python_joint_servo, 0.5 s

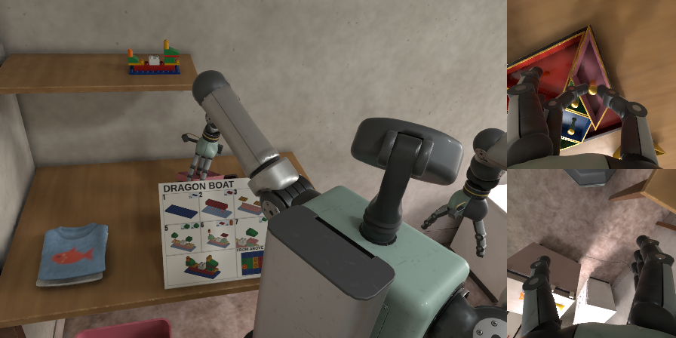R joints 122 15 -100 99 -84 30 83, 485 -26 217, 0 0 -100, 0 100 0, 126, tips 0 -75 145, 23 74 147, 0 74 147, -23 74 147. L joints 8 123 -53 88 -56 22 -59, 202 779 93, -16 17 -97, 75 66 -1, 10, tips 0 17 144, 23 -78 145, 0 -11 146, -23 -83 143. Torso joints 600. Base. Camera -514 -231 929, 59 60 -55, 75 -66 8
right.servo_j([2.121, 0.258, -1.751, 1.722, -1.459, 0.520, 1.445])
right.gripper.move(0.126)
right.move_thumb(0.000, -0.075, 0.145)
right.move_index(0.023, 0.074, 0.147)
right.move_middle(0.000, 0.074, 0.147)
right.move_ring(-0.023, 0.074, 0.147)
left.servo_j([0.143, 2.151, -0.926, 1.544, -0.978, 0.392, -1.038])
left.gripper.move(0.010)
left.move_thumb(0.000, 0.017, 0.144)
left.move_index(0.023, -0.078, 0.145)
left.move_middle(0.000, -0.011, 0.146)
left.move_ring(-0.023, -0.083, 0.143)
torso.move(0.600)
base.move(0.000, 0.000, 0.000)

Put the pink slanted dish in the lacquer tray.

right.servo_j([2.121, 0.258, -1.750, 1.723, -1.459, 0.519, 1.446])
left.servo_j([0.103, 2.126, -0.898, 1.504, -1.002, 0.422, -1.045])
left.gripper.move(0.000)
left.move_thumb(0.000, 0.007, 0.141)
left.move_middle(0.000, 0.003, 0.140)
